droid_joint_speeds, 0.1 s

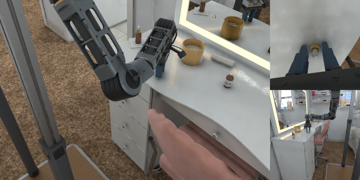R joints -88 -41 72 110 39 -95 -93, 670 -130 322, 0 1 -100, -89 -46 0, 33. Torso joints 477. Camera -59 -716 1097, 51 52 -69, 72 -69 2

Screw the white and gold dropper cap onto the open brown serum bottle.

[0.00, 0.00, 0.00, 0.00, 0.00, 0.00, 0.00, 0.65, 0.000]
